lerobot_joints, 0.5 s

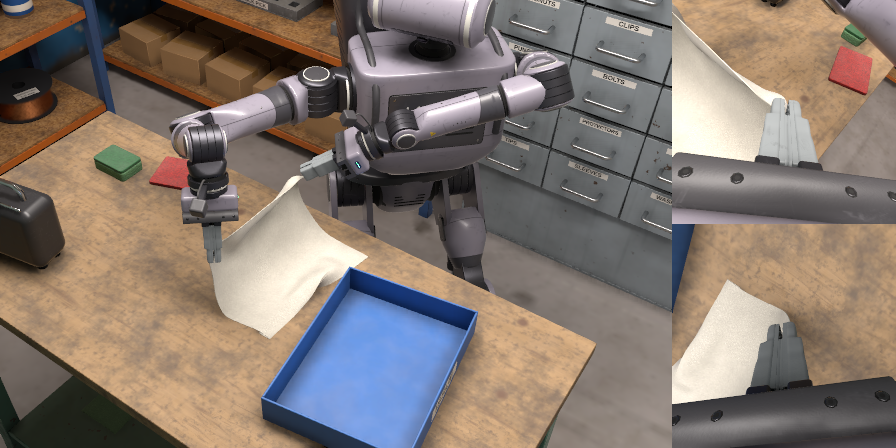R joints 89 67 -56 80 -102 108 10, 479 -503 154, 27 -4 -96, -4 -100 3, 2. L joints 119 -14 -102 88 131 -12 167, 275 -303 156, -11 -88 -46, -99 12 0, 2. Torso joints 263. Camera 1512 -472 1146, -73 13 -67, 17 99 1
{"right_j1.pos": 88.8, "right_j2.pos": 67.5, "right_j3.pos": -55.7, "right_j4.pos": 80.1, "right_j5.pos": -102.2, "right_j6.pos": 107.7, "right_j7.pos": 10.1, "right_grip.pos": 2, "left_j1.pos": 118.6, "left_j2.pos": -14.1, "left_j3.pos": -102.3, "left_j4.pos": 87.8, "left_j5.pos": 131.0, "left_j6.pos": -11.6, "left_j7.pos": 167.4, "left_grip.pos": 3, "t1.pos": 262.9}

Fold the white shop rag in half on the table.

{"right_j1.pos": 88.6, "right_j2.pos": 67.9, "right_j3.pos": -55.6, "right_j4.pos": 79.9, "right_j5.pos": -101.8, "right_j6.pos": 107.7, "right_j7.pos": 9.8, "right_grip.pos": 4, "left_j1.pos": 118.4, "left_j2.pos": -14.4, "left_j3.pos": -102.5, "left_j4.pos": 87.9, "left_j5.pos": 130.8, "left_j6.pos": -10.9, "left_j7.pos": 167.5, "left_grip.pos": 0, "t1.pos": 262.9}
